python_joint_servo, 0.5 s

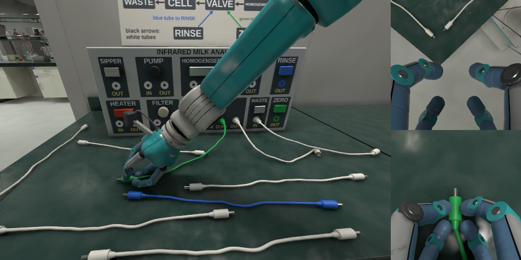R joints 98 10 -128 71 -143 -18 20, 462 108 19, 0 71 -70, 70 -50 -50, 18, tips 0 -16 123, 16 0 123, 0 16 123, -16 0 124. L joints 95 87 -61 125 -60 100 -26, 330 299 339, 0 0 -100, 0 -100 0, 40, tips 0 27 123, 27 0 123, 0 -27 123, -27 0 123. Torso joints 425. Base. Head -5 26. Camera 168 -7 268, 90 -7 -44, -8 -100 0
right.servo_j([1.714, 0.175, -2.240, 1.248, -2.500, -0.318, 0.347])
right.gripper.move(0.018)
right.move_thumb(0.000, -0.016, 0.123)
right.move_index(0.016, 0.000, 0.123)
right.move_middle(0.000, 0.016, 0.123)
right.move_ring(-0.016, 0.000, 0.124)
left.servo_j([1.660, 1.513, -1.057, 2.178, -1.055, 1.751, -0.461])
left.gripper.move(0.040)
left.move_thumb(0.000, 0.027, 0.123)
left.move_index(0.027, 0.000, 0.123)
left.move_middle(0.000, -0.027, 0.123)
left.move_ring(-0.027, 0.000, 0.123)
torso.move(0.425)
base.move(0.000, 0.000, 0.000)
head.move(-0.079, 0.451)

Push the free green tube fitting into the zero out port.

right.servo_j([1.713, 0.174, -2.240, 1.246, -2.501, -0.317, 0.346])
right.gripper.move(0.005)
right.move_thumb(0.000, -0.004, 0.124)
right.move_index(0.005, 0.000, 0.124)
right.move_middle(0.000, 0.013, 0.123)
right.move_ring(-0.013, 0.000, 0.123)
left.gripper.move(0.041)
head.move(-0.081, 0.450)
